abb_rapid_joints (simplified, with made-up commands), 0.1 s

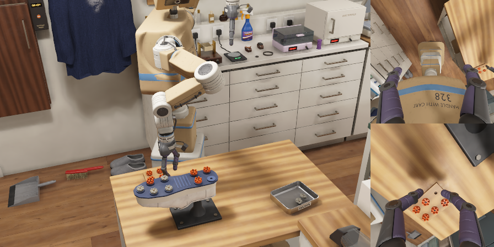R joints 95 42 116 127 69 -17 -146, 70 -536 882, 7 -3 -100, -34 -94 0, 36, tips 0 -27 146, 0 26 147. L joints 162 -16 -119 78 -41 77 -68, 283 -28 1268, 0 0 -100, 0 -100 0, 126, tips 0 75 146, 0 -74 147. Torso joints 560. Base. Camera 361 -1873 1880, -14 86 -50, 99 14 -4
T_ROB_R: MoveAbsJ [94.5,41.6,115.7,127.4,68.9,-16.9,-146.0], v10, fine, tool0;
T_ROB_R: g_MoveTo 36.1;
T_ROB_R: Set_thumb [0.0,-26.5,146.0];
T_ROB_R: Set_index [0.0,26.2,146.6];
T_ROB_L: MoveAbsJ [162.0,-15.7,-119.1,77.7,-40.9,76.5,-68.5], v10, fine, tool0;
T_ROB_L: g_MoveTo 126.1;
T_ROB_L: Set_thumb [0.0,74.6,146.0];
T_ROB_L: Set_index [0.0,-74.1,146.5];
Set_torso [559.7];
Set_base [0.0,0.0,0.0];

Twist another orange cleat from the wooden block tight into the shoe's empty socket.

T_ROB_R: MoveAbsJ [93.8,47.6,114.8,124.4,68.0,-14.3,-149.0], v300, fine, tool0;
T_ROB_R: Set_thumb [0.0,-26.6,146.0];
T_ROB_R: Set_index [0.0,26.0,146.6];
T_ROB_L: MoveAbsJ [162.3,-15.9,-119.5,77.2,-40.8,77.2,-68.7], v20, fine, tool0;
Set_torso [557.0];
